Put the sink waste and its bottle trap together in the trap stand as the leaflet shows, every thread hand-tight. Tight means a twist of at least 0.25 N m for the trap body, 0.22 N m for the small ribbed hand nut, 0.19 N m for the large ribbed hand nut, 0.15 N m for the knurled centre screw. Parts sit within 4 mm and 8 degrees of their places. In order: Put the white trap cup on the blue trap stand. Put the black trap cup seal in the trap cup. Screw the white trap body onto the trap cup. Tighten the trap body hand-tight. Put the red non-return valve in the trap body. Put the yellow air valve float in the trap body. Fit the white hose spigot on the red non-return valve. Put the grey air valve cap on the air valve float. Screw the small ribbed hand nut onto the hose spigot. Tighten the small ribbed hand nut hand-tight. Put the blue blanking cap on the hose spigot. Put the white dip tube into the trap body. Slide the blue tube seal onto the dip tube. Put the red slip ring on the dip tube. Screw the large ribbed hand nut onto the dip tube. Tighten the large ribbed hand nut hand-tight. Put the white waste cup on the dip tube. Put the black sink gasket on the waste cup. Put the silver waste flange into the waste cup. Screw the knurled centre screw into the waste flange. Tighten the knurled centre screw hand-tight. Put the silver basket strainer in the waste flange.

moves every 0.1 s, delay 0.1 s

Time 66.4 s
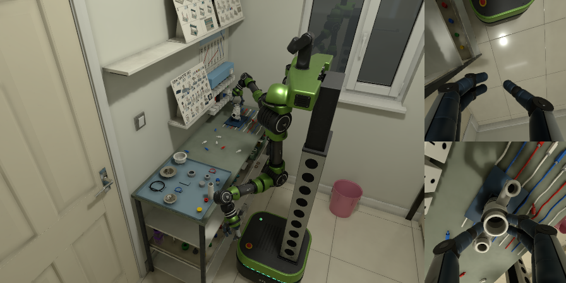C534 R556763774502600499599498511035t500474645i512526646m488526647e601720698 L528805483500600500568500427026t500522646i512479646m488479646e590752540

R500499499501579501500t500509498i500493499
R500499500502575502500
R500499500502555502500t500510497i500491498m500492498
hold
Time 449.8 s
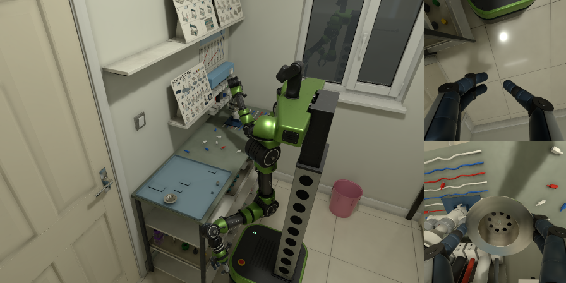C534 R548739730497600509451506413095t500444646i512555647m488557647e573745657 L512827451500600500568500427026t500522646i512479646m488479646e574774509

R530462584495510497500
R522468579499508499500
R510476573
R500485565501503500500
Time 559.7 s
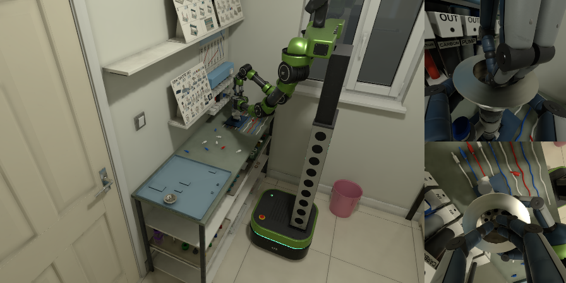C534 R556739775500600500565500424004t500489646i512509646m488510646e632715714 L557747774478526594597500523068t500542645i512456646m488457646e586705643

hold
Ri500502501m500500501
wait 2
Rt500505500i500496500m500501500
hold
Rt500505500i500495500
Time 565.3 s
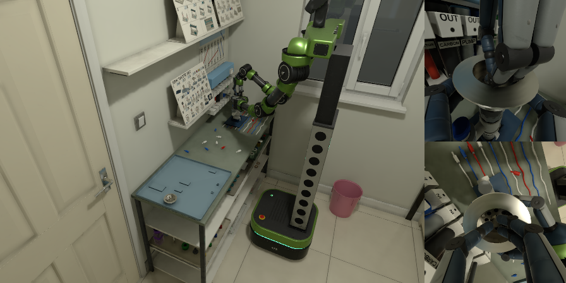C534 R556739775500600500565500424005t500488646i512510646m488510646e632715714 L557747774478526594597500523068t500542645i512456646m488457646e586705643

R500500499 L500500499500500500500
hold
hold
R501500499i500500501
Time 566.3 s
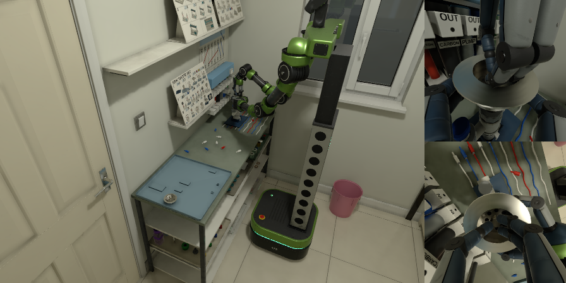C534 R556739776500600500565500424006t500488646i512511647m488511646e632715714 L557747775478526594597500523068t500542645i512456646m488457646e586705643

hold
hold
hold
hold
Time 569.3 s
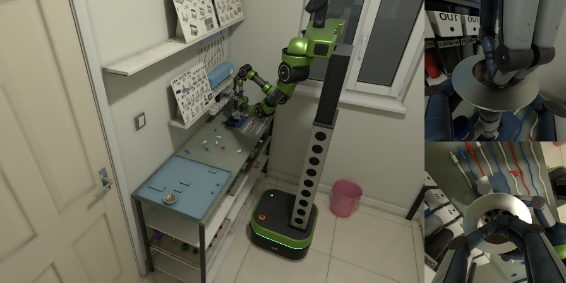C534 R556739775500600499564499423001t500493644i512511646m488511646e632715714 L557747774478526594597500523067t500541645i512456646m488459646e586705643

R501505499501515501500
hold
R501505499501507500500
hold
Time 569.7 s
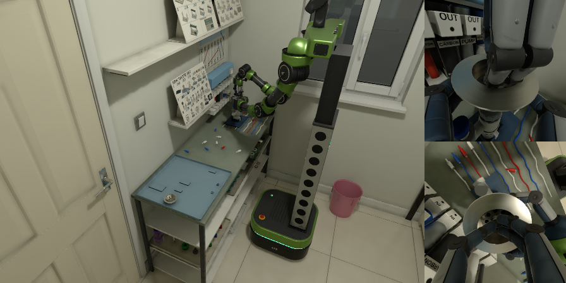C534 R556739775500600499553499415001t500493644i512511646m488511646e631715714 L557747774479526594597499522067t500541645i512455646m488458647e586705643

hold
hold
hold
R501504499502505500500
R501504499502508500500
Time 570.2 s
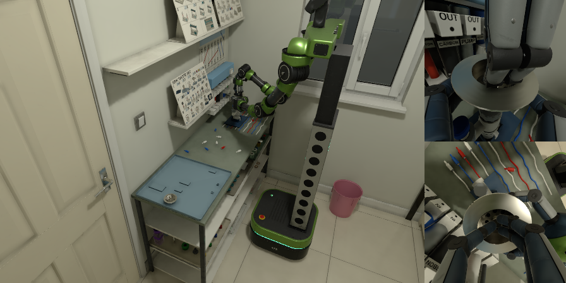C534 R556739775500600498551499414001t500493644i512511646m488511646e631714714 L557747774479526594597499522067t500541645i512455646m488458647e586705643

R501504499502511500500
R501504499502513500500
R501505499502514500500
R501505499501513500500
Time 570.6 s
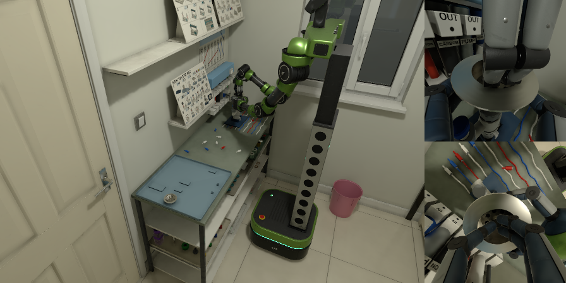C534 R556739775500600499544499410001t500493644i512511646m488511646e630714714 L557747774479526594598499522067t500541645i512455646m488458647e586705643

R501504499501510500500
hold
R501504499502503500500
hold
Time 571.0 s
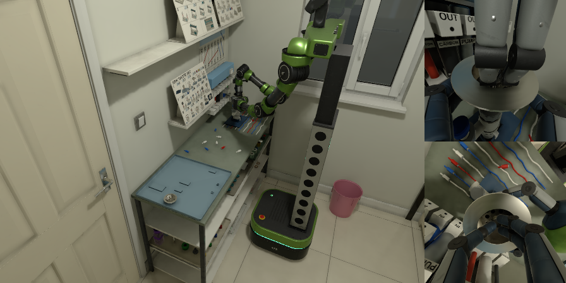C534 R556739775500600498532499405001t500493644i512511646m488511646e629714714 L557747774479526594597499522067t500541645i512455646m488458647e586705643

hold
hold
R501505499502505500500
R501504499501508500500
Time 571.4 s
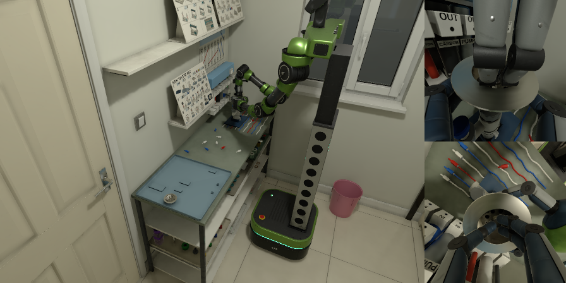C534 R556739775500600499532499405001t500493644i512511646m488511646e629714714 L557747774479526594597499522067t500541645i512455646m488458647e586705643

R501504499501511500500
R501504499501513500500
R501504499502514500500
R501504499502513499500
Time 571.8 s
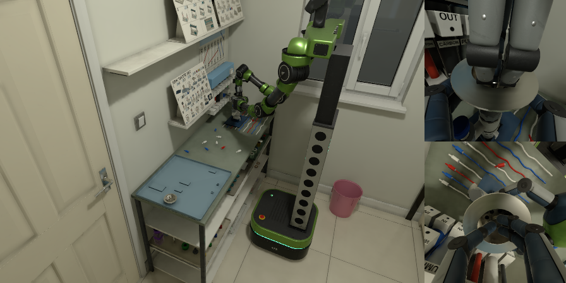C534 R556739775499600498521499402001t500493644i512511646m488511646e628714714 L557747774479526594597499522067t500541645i512455646m488458647e586705643

R501504499502510499500
hold
hold
hold
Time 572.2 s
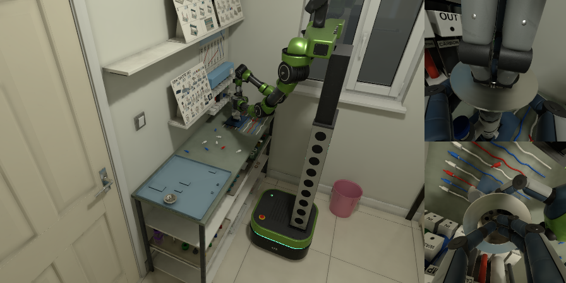C534 R556739775499600499512499401001t500493644i512511646m488511646e627713714 L557747774479526594597499522067t500541645i512455646m488458647e586705643

hold
R501504499502504499500
R501504499502508499500
R501504499501512499500
R500504499501513499500
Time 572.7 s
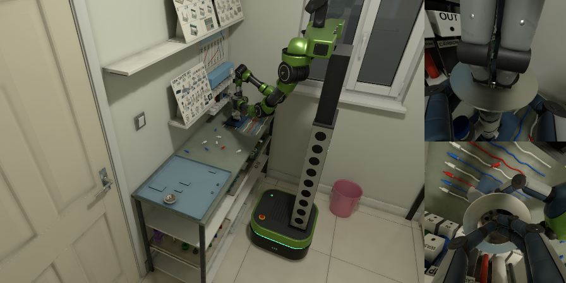C534 R556739775499600499509499400001t500493644i512511646m488511646e627713714 L557747774479526594598499522067t500541645i512455646m488458647e586705643

R500504499502514499500
R501504499502513499500
Li500516500m500512499
R501504499502506500500
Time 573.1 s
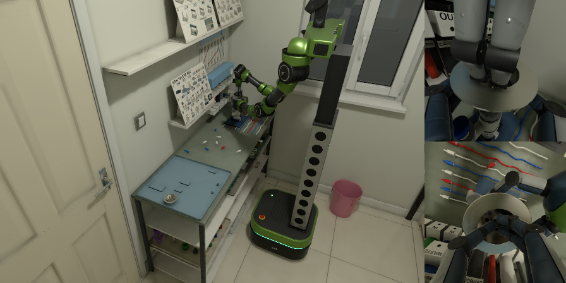C534 R556739775499600499495499400001t500493644i512511646m488511646e625712715 L557747774479526594597499522067t500541645i512455646m488458647e586705643

hold
hold
R500504499501501499500
hold
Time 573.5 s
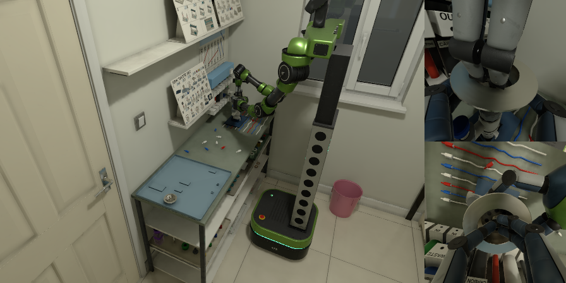C534 R557739775499600499491499400001t500493644i512511646m488511646e625712715 L557747774479526594597499522067t500541645i512455647m488458647e586705643

hold
R501504499502505499500
R501504499502510499500
R501503499501514499500
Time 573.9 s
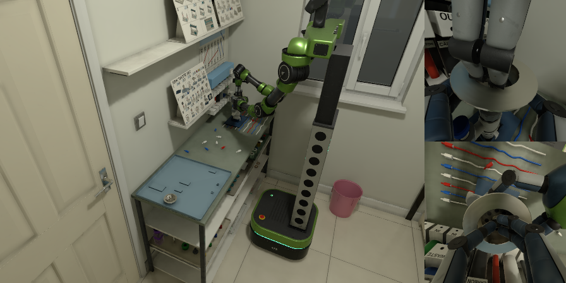C534 R556739775499600499490499401001t500493644i512511646m488511646e624712715 L557747774479526594597499522067t500541645i512455647m488458647e586705643

R500503499501516499500
R501503499501517499500
R501502499502516499500
R501502498502512499500
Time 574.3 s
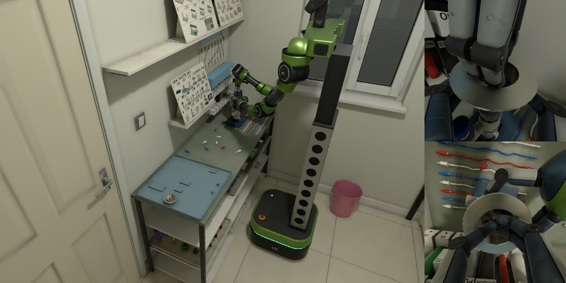C534 R556739775499600499475499403001t500493644i512511646m488511646e622711716 L557747774479526594597499522067t500540645i512454647m488458647e586705643

hold
hold
hold
hold
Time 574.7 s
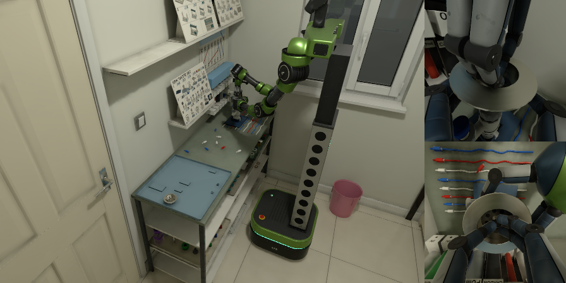C534 R556739775498600499466499406001t500493644i512511646m488511646e622710716 L557747774479526594598499522067t500540644i512454647m488458647e586705643

R500502499501506498500
R500502499501511498500
R500502499501515498500
R501502499501516499500
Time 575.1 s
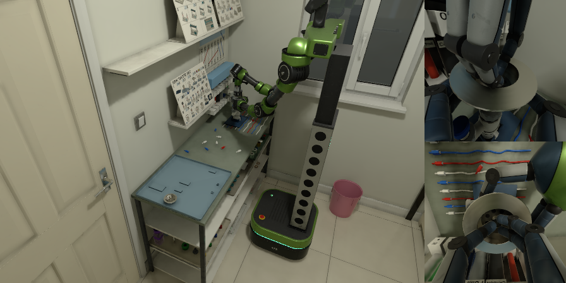C534 R556739775499600499460499408001t500493644i512511646m488511646e621710717 L557747774479526594598499522067t500540644i512454647m488458647e586705643

R501502499502517499500
R501502499502516499500
R500502499501512498500
hold
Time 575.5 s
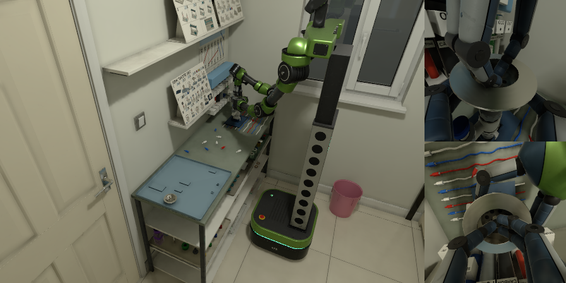C534 R556739775498600499445498416001t500493644i512511646m488511646e619709718 L557747774479526594597499522067t500540644i512454647m488458647e586705643

R501502499501504498500
hold
hold
hold
R500499499500500500500
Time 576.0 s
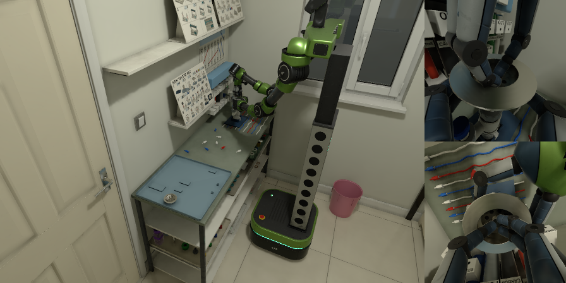C534 R556739775498600499442498418001t500493644i512511646m488511646e618708719 L557747774479526594598499522067t500540644i512454647m488457647e586705643

hold
hold
hold
R501499498500500500500
hold
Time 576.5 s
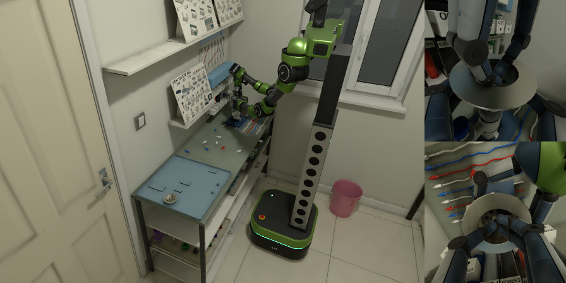C534 R556739776498600498443497418001t500493644i512511646m488511646e618708719 L557747774479526594597499522067t500540644i512454647m488457647e586705643

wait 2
R500499499t500525484
Rt500517490i500484493m500484492
Rt500504497i500494498m500494497
Rt500495501i500501500m500501500
Rt500494501
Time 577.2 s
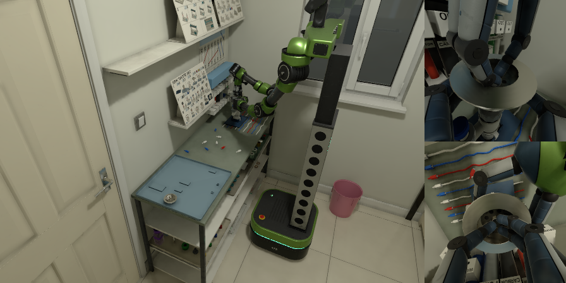C534 R556739776497600498443497418001t500493644i512510646m488511646e618708719 L557747774479526594597499523067t500540644i512454647m488458647e586705643

Rt500493502i500502501
Rt500496501
Rt500497501
Ri500502501m500502501
R500499498t500498501
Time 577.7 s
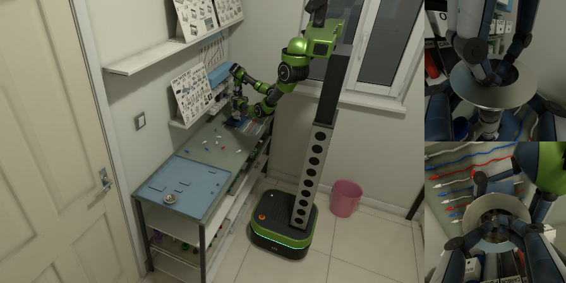C534 R556739776498600498443497418006t500488645i512511647m488511646e618708719 L557747775478526594597499523067t500540644i512454647m488458647e586705643

R500497498501501499500
R500495497502496498500t500498501m500502501 Lt500485498i500517498
R500495497502474498500m500502500
R500495498502450499500t500500499
R501497498501432499500m500500499
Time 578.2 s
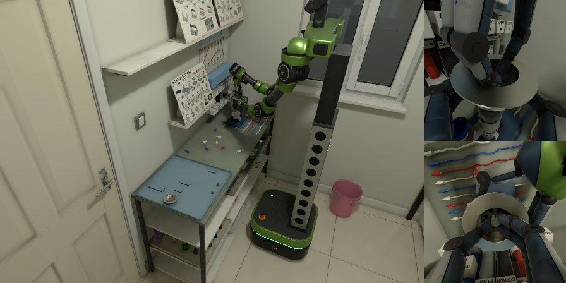C534 R556738775499600499454499411010t500486646i512513647m488513647e618709718 L557747775478526594597499523067t500541645i512455647m488458647e586705643

R502498499501424500500t500501500i500500499m500499500
R501498499501421501500t500501500i500499499
R501498500501425502500
R500498500502446502500
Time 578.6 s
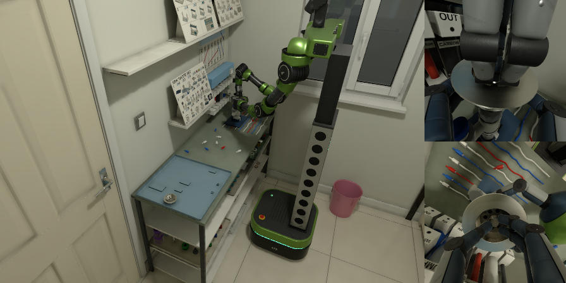C534 R557738775501600498532498405008t500487646i512512646m488512647e627713714 L557747775478526594597499523067t500541645i512455647m488458647e586705643

R500498500502469502500
hold
hold
hold
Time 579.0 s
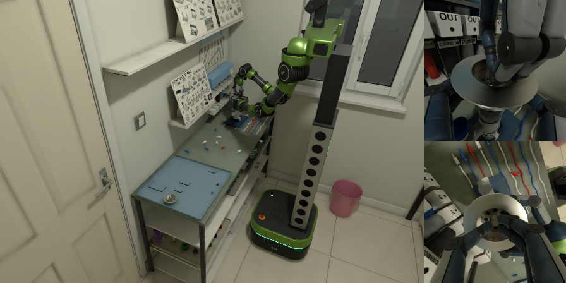C534 R556738775500600500564500423008t500487645i512512646m488512647e632715714 L557747775478526594597499523067t500541645i512455647m488458647e586705643

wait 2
R500500499
R500501499
R500502498
R500503498499500500500
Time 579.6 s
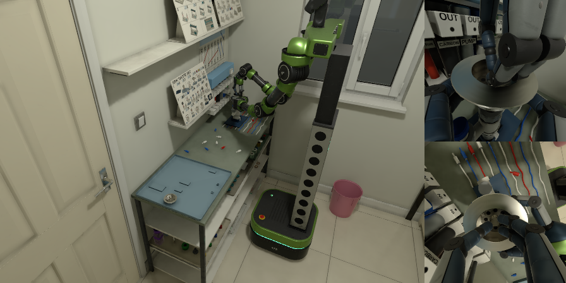C534 R556738775500600500565500424008t500487645i512512646m488512647e632715714 L557747775478526594597499523067t500541645i512455647m488459647e586705643

R500504498
R500504498
R501505499
R501506499
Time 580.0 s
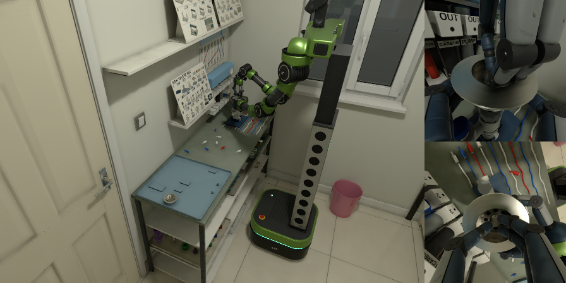C534 R556739775500600499565500424007t500487645i512512646m488511647e632715714 L557747774478526594597499523067t500541645i512455647m488459647e586705643

Ri500501501m500501500
hold
Rm500502500
hold
Ri500503501
Rm500503501
Rt500505500i500502501m500498501
Rm500497501
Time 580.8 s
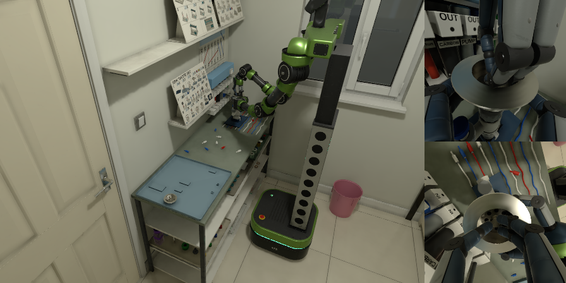C534 R556739775500600499565499424006t500487645i512511646m488510646e632715714 L557747774478526594597500523067t500541645i512456647m488459647e586705643

Rm500496500
Rt500503500i500501501m500499500
Rt500504498i500498499m500496498
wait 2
Rt500505498i500497499m500495498
Rt500505497
Rt500506497i500496499m500494497
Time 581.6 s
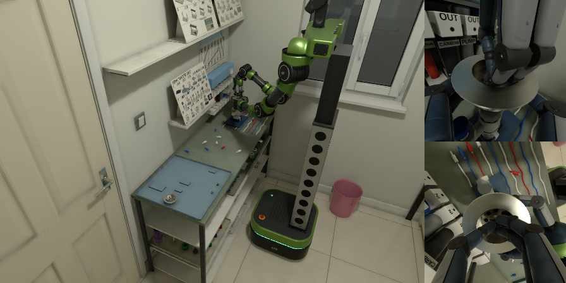C534 R556739775500600499565499424000t500492645i512510646m488509647e632715714 L557747774478526594597500523067t500541645i512456647m488459647e586705643

hold
R501504499501502500500t500508496i500495498m500493497
R501504499501506500500
R501503499501510500500t500510495i500494497m500491496
R501503498501514501500
R501502499501514501500t500511494i500492497m500490495
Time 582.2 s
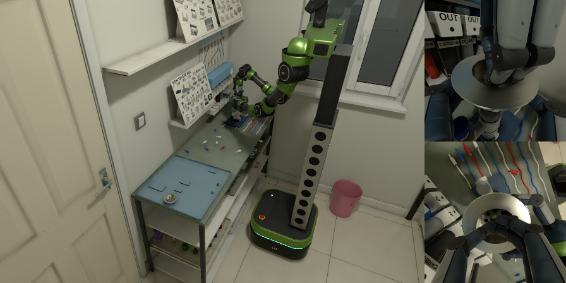C534 R556739775500600499561499421000t500492645i512510645m488509647e632715714 L557747774478526594597500523067t500541645i512456647m488459647e586705643

R501502499501511500500
Rt500513494i500491497m500489495
hold
Rt500507497i500495498m500492496
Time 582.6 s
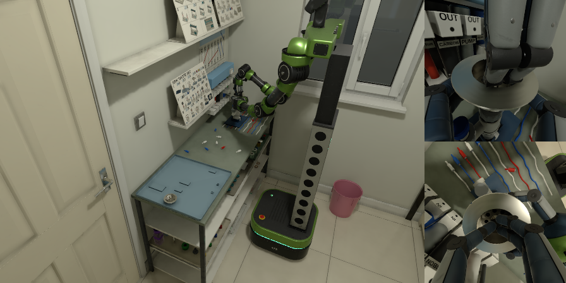C534 R556739775500600499551499414000t500493644i512510646m488510647e631715714 L557747774478526594597500522067t500541645i512456647m488459647e586705643

R501503498500501500500t500503499i500498499m500495498
hold
R501503498500502500500
R501503498500505500500
R501503498500508500500
R501503498500511500500
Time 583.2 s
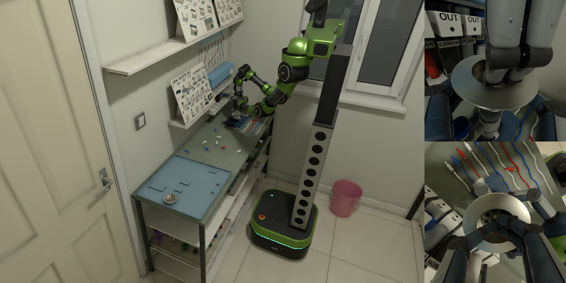C534 R556739775500600499549500413000t500493644i512510646m488510647e631714714 L557747774478526594597499522067t500541645i512456647m488459647e586705643

R501503498500513500500
R501503498500513499500
R501502498501512499500
R502502498500509499500
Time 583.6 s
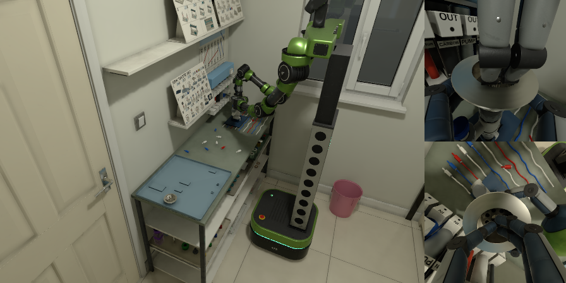C534 R556739775499600499538500408000t500493644i512508645m488509647e630714714 L557747774478526594597499522067t500541645i512456647m488459647e586705643

R502502498
hold
hold
hold
